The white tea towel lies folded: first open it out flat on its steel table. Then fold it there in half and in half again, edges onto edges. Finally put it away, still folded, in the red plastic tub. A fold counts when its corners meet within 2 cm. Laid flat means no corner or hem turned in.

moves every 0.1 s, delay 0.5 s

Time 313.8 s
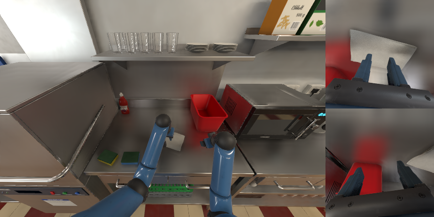C535 R567639359509580559403520488079e556655275 L504645373513593535405502530038e469640295

R465511519493509507500 L456484496508496502505
R463512520492509506500 L456485495507495503500
R463512520492510506500 L456484495507495503506
R463512520492510507500 L456484494507496503500
R465511519493509506500 L459485494507496502500
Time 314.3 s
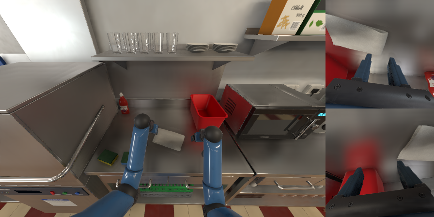C535 R554643367504584554400501506079e552652280 L481635376514584552404500526045e458644293

R479506511496506504500 L475491497505497501500
R493501503
hold
L502499499
R501500500
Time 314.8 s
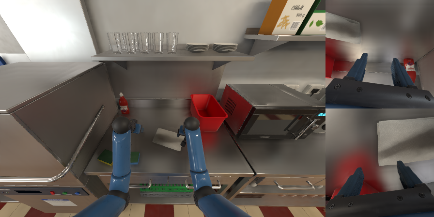C535 R534650378502592540404491526079e543645292 L456626373506576565402492518056e448647290

hold
hold
R499500501 L500500500
hold
hold
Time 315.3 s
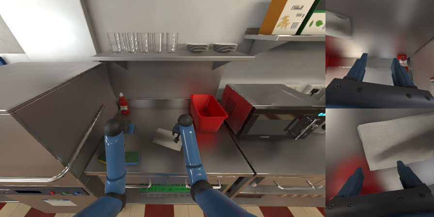C535 R528651381501593537406489531079e540642295 L449624372503573568402491515056e445648289

hold
hold
R500508499494500501503
R499516499488499501500
R500519500487499502500
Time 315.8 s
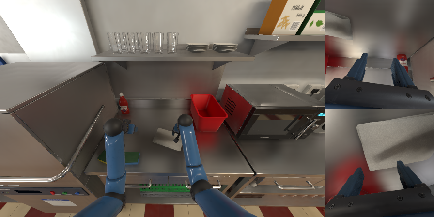C535 R528652381501593537406489531079e541642295 L449624372503573568402491515056e446648289

R500519501489500502500
R500517500491500501500
R499514499492500501500
R500513499495500500500
R500511500
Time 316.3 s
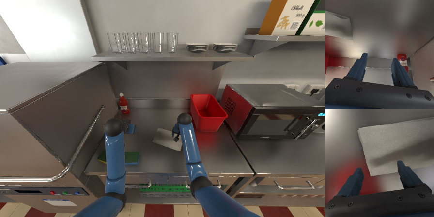C535 R528656381500597526405491531082e541641298 L449624373503573568402491515056e446648290

R500506500
hold
hold
hold
R497503501500500501492
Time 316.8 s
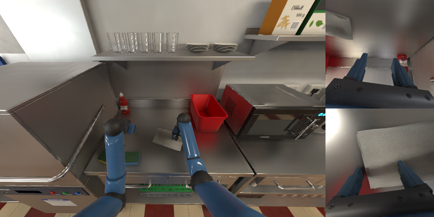C535 R528665381498599512406494533082e542637302 L449624372503573568402491515056e446648289

R495503501500500502483
R494503502
R492503503501500503473
R491503503
R491503502502500503490 L499501501
R491503503502500503490
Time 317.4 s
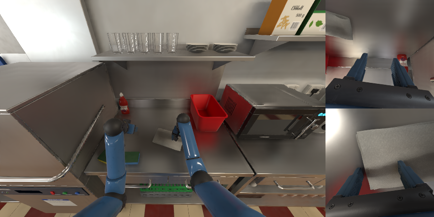C535 R528665382499599511406495533082e541637302 L449624373503573568402491515056e446648290

R492503502501500504490
R492503503501500504490
R492503503501500503490
R492503503501500502490 L499500501
R493503502501500501490
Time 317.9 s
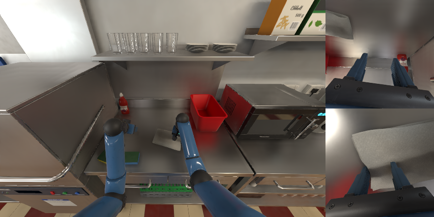C535 R526665383496599513406492533051e541637302 L449624373503573568402490515056e446648290

R494502502500500501490 L499500501
R495502501500500501490
R496503501
R497504501500500500492
R497504501
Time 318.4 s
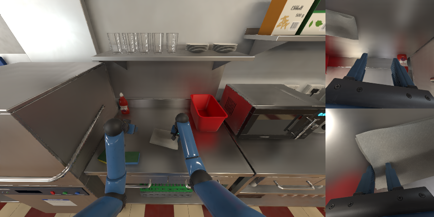C535 R523665384492599514406488533029e540637303 L450624373503573568402491515056e446648290

R497507501
hold
hold
L500501501
hold
